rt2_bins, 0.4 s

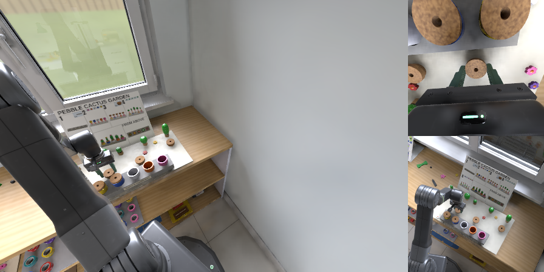R 529 -138 38, 0 0 -100, 37 93 0, 49. Base. Camera -120 -68 702, 43 -59 -69, -81 -59 0

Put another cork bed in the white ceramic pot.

0 120 123 168 128 128 128 164 128 128 128
